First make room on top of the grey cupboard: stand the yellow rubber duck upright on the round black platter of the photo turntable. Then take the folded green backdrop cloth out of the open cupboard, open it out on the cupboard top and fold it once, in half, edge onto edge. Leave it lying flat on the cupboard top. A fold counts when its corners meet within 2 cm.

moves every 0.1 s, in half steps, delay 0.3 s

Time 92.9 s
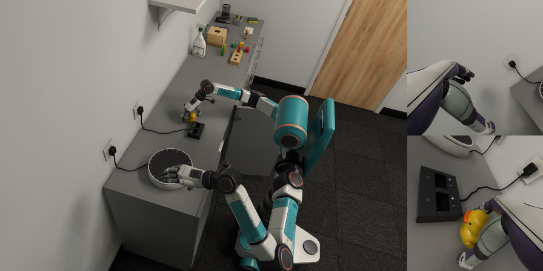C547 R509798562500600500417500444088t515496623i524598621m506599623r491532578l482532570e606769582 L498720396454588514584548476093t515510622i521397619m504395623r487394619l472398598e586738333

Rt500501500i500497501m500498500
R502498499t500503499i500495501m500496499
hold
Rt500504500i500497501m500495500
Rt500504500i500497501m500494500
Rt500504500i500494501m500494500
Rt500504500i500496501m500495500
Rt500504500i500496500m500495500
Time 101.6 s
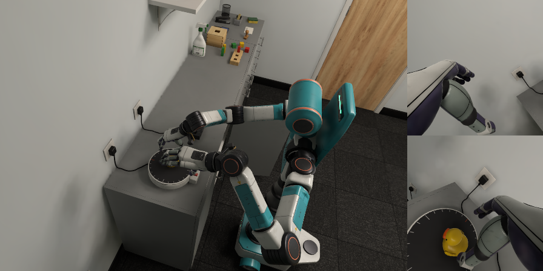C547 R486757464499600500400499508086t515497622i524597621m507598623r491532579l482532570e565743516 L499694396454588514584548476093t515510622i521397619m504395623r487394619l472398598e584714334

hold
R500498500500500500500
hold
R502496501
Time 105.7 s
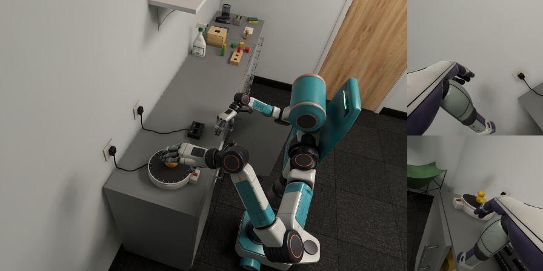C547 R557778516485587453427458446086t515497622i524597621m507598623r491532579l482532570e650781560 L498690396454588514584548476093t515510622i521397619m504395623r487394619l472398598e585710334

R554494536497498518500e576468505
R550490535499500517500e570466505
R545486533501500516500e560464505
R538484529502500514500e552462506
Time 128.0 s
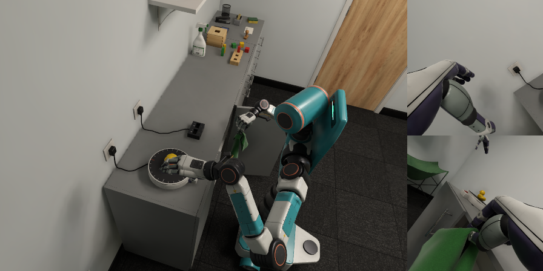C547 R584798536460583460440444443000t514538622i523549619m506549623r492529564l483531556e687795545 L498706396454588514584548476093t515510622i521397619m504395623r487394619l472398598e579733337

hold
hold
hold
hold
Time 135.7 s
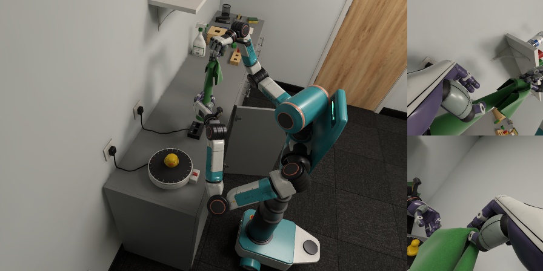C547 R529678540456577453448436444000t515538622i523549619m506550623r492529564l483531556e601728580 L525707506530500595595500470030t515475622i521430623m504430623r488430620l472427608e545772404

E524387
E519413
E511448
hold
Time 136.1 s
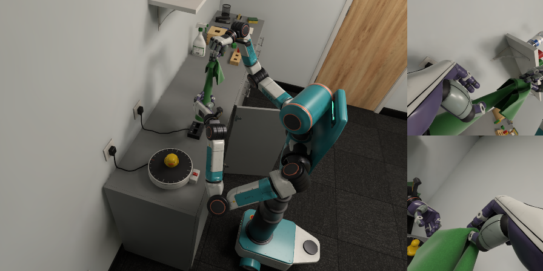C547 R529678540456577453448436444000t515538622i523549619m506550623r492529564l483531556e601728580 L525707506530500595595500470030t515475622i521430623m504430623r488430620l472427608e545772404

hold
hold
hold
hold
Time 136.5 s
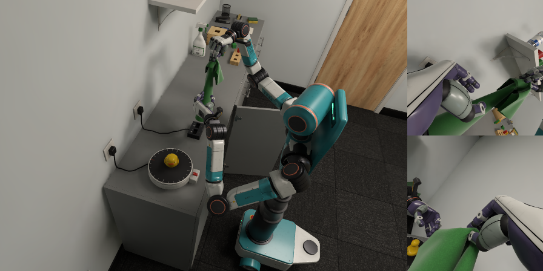C547 R529678540456577453448436444000t515538622i523549619m506550623r492529564l483531556e601728580 L525707506530501595595500470030t515475622i521430623m504430623r488430620l472427608e545772404

hold
hold
hold
hold
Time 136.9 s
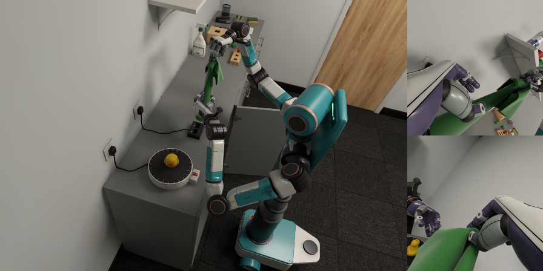C547 R529678540456577453448436444000t515538622i523549619m506550623r492529564l483531556e601728581 L525707506530501595595500470030t515475622i521430623m504430623r488430620l472427608e545772404

hold
hold
hold
hold
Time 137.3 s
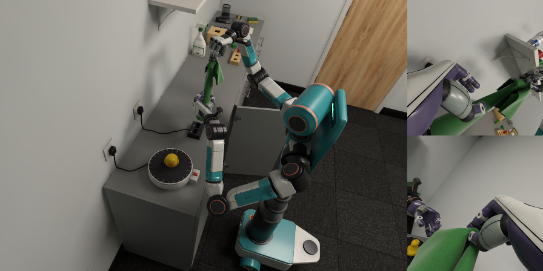C547 R529678540456577453448436444000t515538622i523549619m506550623r492529564l483531556e601728581 L525707506530500595595500470030t515475622i521430623m504430623r488430620l472427608e545772404

hold
hold
hold
hold
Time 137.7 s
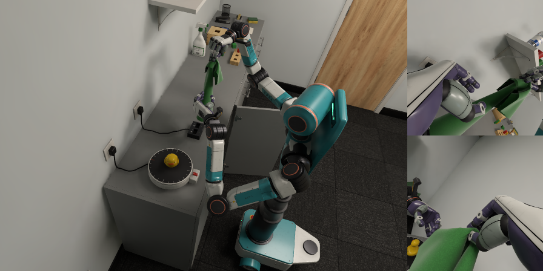C547 R529678540456577453448436444000t515538622i523549619m506550623r492529564l483531556e601728580 L525707506530500595595500470030t515475622i521430623m504430623r488430620l472427608e545772404

hold
hold
hold
hold
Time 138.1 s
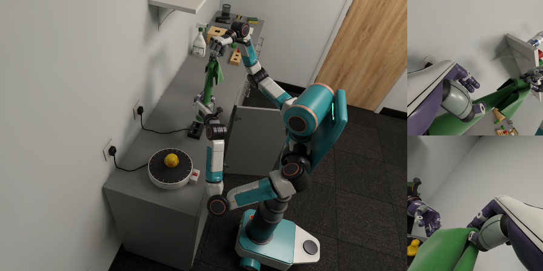C547 R529678540456577453448436444000t515538622i523549619m506550623r492529564l483531556e601728580 L525707506530500595595500470030t515475622i521430623m504430623r488430620l472427608e545772404

hold
hold
hold
hold
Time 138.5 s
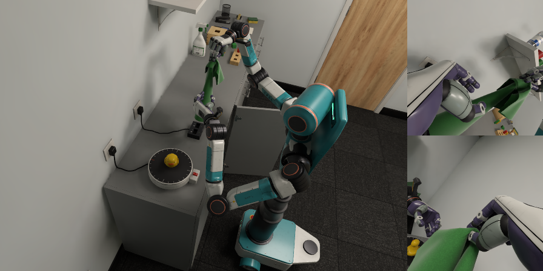C547 R529678540456577453448436444000t515538622i523549619m506550623r492529564l483531556e601728580 L525707506530500595595500470030t515475622i521430623m504430623r488430620l472427608e545772404

hold
hold
hold
hold
hold
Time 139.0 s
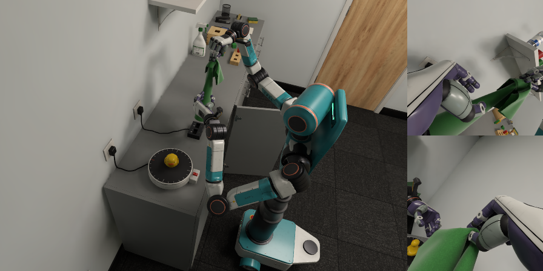C547 R529678540456577453448436444000t515538622i523549619m506550623r492529564l483531556e601728580 L525707506530500595595500470030t515475622i521430623m504430623r488430620l472427608e545772404

hold
hold
hold
hold
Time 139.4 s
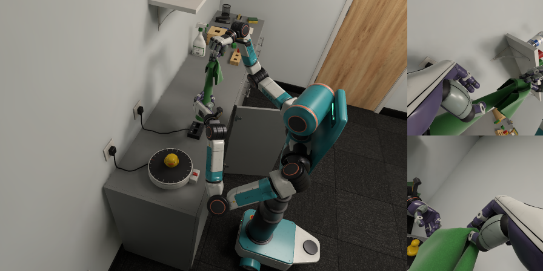C547 R529678540456577453448436444000t515538622i523549619m506550623r492529564l483531556e601728580 L525707506530500595595500470030t515475622i521430623m504430623r488430620l472427608e545772404

hold
hold
L520486512500504500500
L537474527502506499500
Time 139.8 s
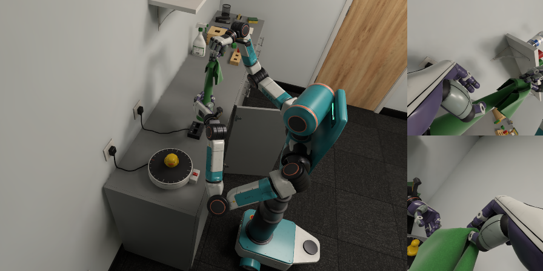C547 R529678540456577453448436444000t515538622i523549619m506550623r492529564l483531556e601728580 L525707506530500595595500470030t515475622i521430623m504430623r488430620l472427608e545772404

L546468535502506499500
L546468535500506500500
L540474535500506500500
L530480532
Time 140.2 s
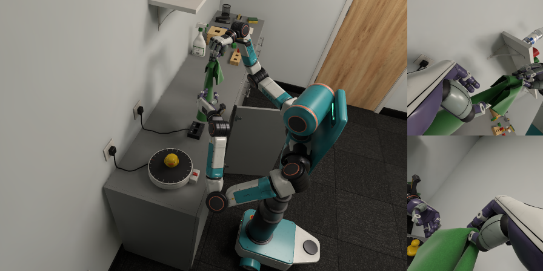C547 R529678540456577453448436444000t515538622i523549619m506550623r492529564l483531556e601728580 L530703510533500594594500467030t515475622i521430623m504430623r488430620l472427608e544771407

L522488531
L515496529
L511498527
L513498526e494486512
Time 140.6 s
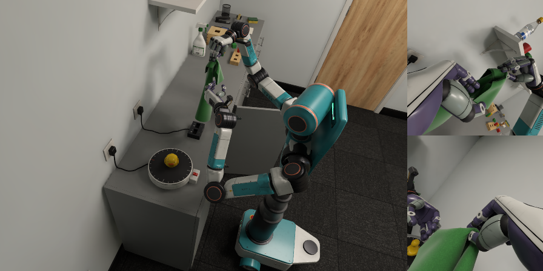C547 R529678540456577453448436444000t515538622i523549619m506550623r492529564l483531556e601728581 L538698517536500593593500464030t515475622i521430623m504430623r488430620l472427608e541767417

L515498522e491482502
L515500516e493484501
L515500516e494486502
L513498520e495486507
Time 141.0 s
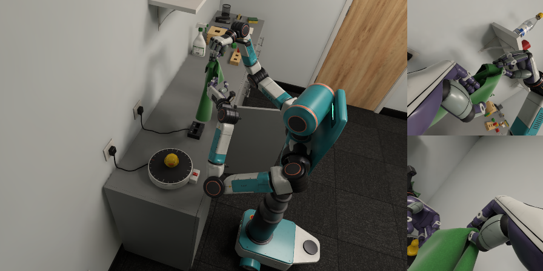C547 R529678540456577453448436444000t515538622i523549619m506550623r492529564l483531556e601728580 L540698523536500593593500464030t515475622i521430623m504430623r488430620l472427608e541765422

L513498523e496484508
L512500521e496486508
L506500511
hold
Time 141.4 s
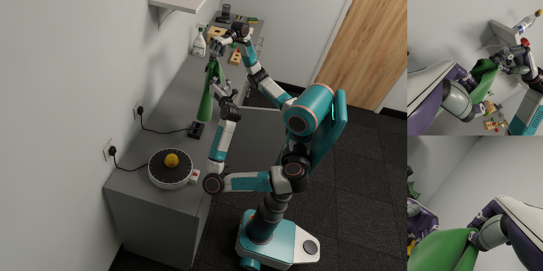C547 R529678540456577453448436444000t515538622i523549619m506550623r492529564l483531556e600728580 L544698528536500593593500464030t515475622i521430623m504430623r488430620l472427608e539762422

hold
hold
hold
hold
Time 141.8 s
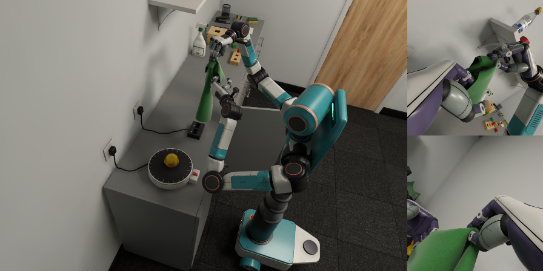C547 R529678540456577453448436444000t515538622i523549619m506550623r492529564l483531556e601728581 L545698530536500593593500464030t515475622i521430623m504430623r488430620l472427608e539760424

L501500502r500501500l500498500
L502500503t500496500i500504500m500503500r500505500l500501500e498492497
L504500505t500495500i500505500m500504500r500506500l500503500e494486492
L504498505t500495500i500505500m500504500r500506500e494484492
L502498506t500496500i500505499m500504500r500506500l500504500e495486497
Lt500496500i500505499m500504500r500506500l500504500
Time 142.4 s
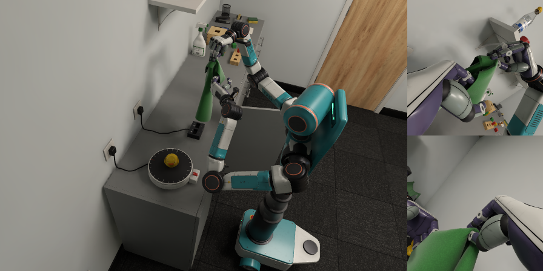C547 R529678540456577453448436444000t515538622i523549619m506550623r492529564l483531556e601728581 L545698530536500593593500464028t515474622i521431623m504431623r488432620l472427608e539760423

Lt500496500i500504499m500504500r500506500l500504500
Lt500496500i500501500m500504500r500506500l500505500
Lt500496500m500504500r500506500l500506500
Lt500496500m500504500r500506500l501506500
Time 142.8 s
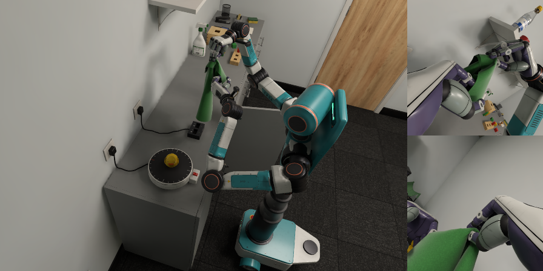C547 R529678540456577453448436444000t515538622i523549619m506550623r492529564l483531556e601728581 L545698532536500593593500464016t515468622i521438622m504436623r488440620l472432608e538757422

Lt500496500i500501500m500504500r500506500l501506500
Lt500496500m500504500r500505499l500506499
Lt500496500m500504500l500506499
Lt500496500i500502500m500505500
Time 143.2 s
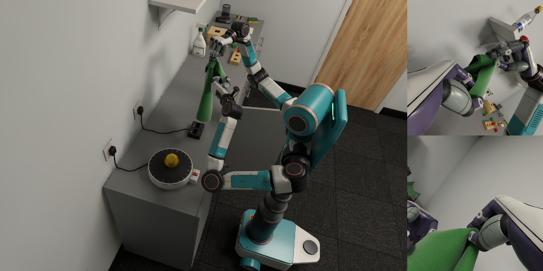C547 R529678540456577453448436444000t515538622i523549619m506550623r492529564l483531556e601728580 L545698531536500593593500464009t515464622i521439622m504441623r488446620l472438608e538757422

Lt500496500i500503499m500505500l500501500
Lt500496500i500504499m500505500
Lt500495500m500505500l500503499
Lt500494499i500498500l500504499
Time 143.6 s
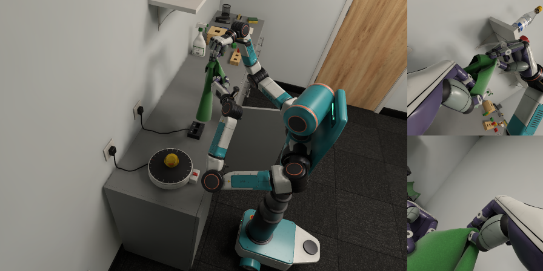C547 R529678540456577453448436444000t515538622i523549619m506550623r492529564l483531556e601728580 L545698531536500593593500464000t515459622i521440622m504447623r488452619l472446607e538757422

hold
Li500498501
Li500498501
Lt499496499
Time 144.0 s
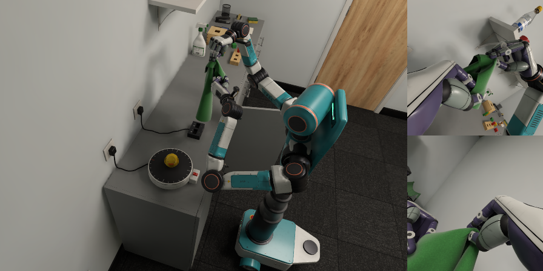C547 R529678540456577453448436444000t515538622i523549619m506550623r492529564l483531556e601728580 L545698531536500593593500464000t516457623i521443622m504449624r488452619l472449606e538757422

Li500502500
Li500504499
Li500505499
hold
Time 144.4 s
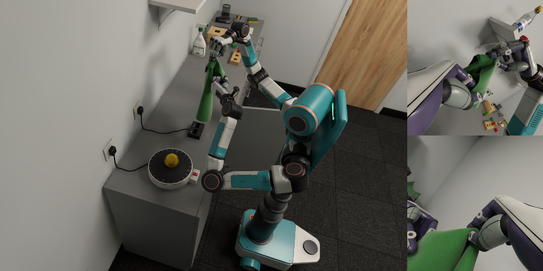C547 R529678540456577453448436444000t515538622i523549619m506550623r492529564l483531556e601728580 L545698531536500593593500464000t516455623i521439622m504449625r488452619l472450606e538757422

hold
Li500505499
Lt499497499
Li500505499
hold
Li499505498
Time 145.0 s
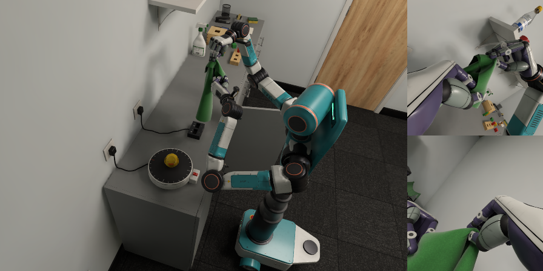C547 R529678540456577453448436444000t515538622i523549619m506550623r492529564l483531556e601728580 L545698531536500593593500464000t516456623i521442622m504449625r488452619l472450606e538757422

hold
Li500504499
Li500497501
hold
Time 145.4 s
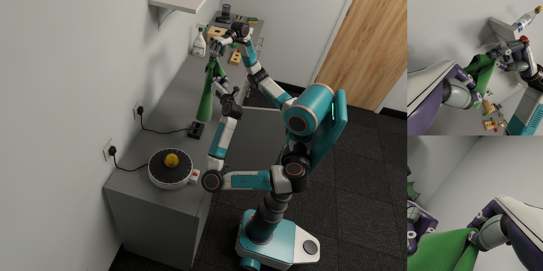C547 R529678540456577453448436444000t515538622i523549619m506550623r492529564l483531556e601728580 L545698531536500593593500464000t516456624i522443622m504450624r488452619l472450606e538757422

Li499501500
Li500505499
hold
Li500505499
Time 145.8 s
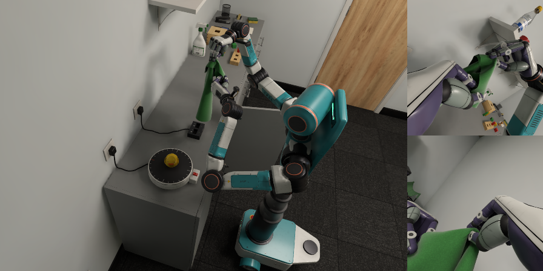C547 R529678540456577453448436444000t515538622i523549619m506550623r492529564l483531556e601728580 L545698531536500593593500464000t516456623i521441622m504450624r488452619l472450606e538757422

hold
Li500505498
hold
Li500504499
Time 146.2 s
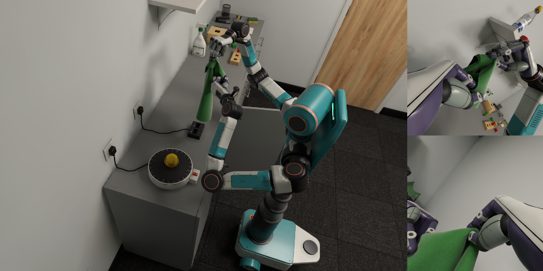C547 R529678540456577453448436444000t515538622i523549619m506550623r492529564l483531556e601728580 L545698531536500593593500464000t516456624i522443622m504450624r488452619l472450606e538757422

Li499497501
hold
Li499501500
Li500505499
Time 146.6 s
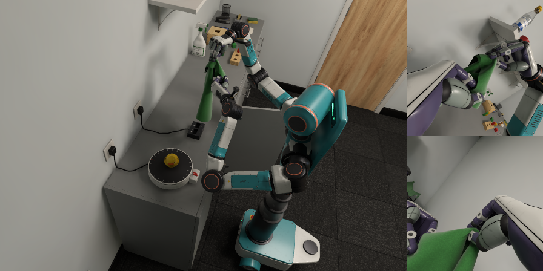C547 R529678540456577453448436444000t515538622i523549619m506550623r492529564l483531556e601728580 L545698531536500593593500464000t516456624i522443621m504450624r488452619l472450606e538757422

hold
Li500505499
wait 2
Li500505498
hold
Li500504499
Li499497501
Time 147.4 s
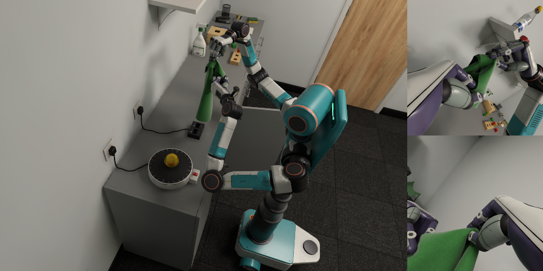C547 R529678540456577453448436444000t515538622i523549619m506550623r492529564l483531556e601728580 L545698531536500593593500464000t516456624i521443622m504450624r488452619l472450606e538757422

hold
Li499501500
Li500504499
hold
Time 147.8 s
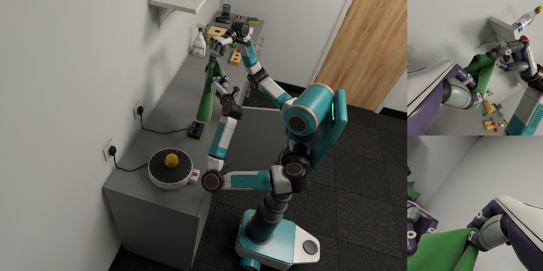C547 R529678540456577453448436444000t515538622i523549619m506550623r492529564l483531556e601728580 L545698531536500593593500464000t516456624i522443622m504450624r488452619l472450606e538757422

Li500504499
hold
hold
Li500505499
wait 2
Lt499492497i499503499m500504498
Lt501476487i499511496m501509495
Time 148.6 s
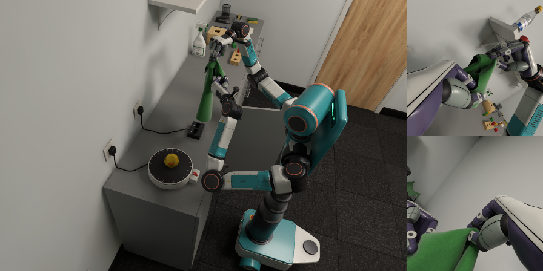C547 R529678540456577453448436444000t515538622i523549619m506550623r492529564l483531556e601728580 L545698531536500593593500464000t517456624i521443622m504450624r488452619l472450606e538757422

Lt505462475i498520492m502513492
Lt506457468i498524489m502515491
hold
Lt504458469i495525489m501509495
R504496505 L501494502498502501500m501509495
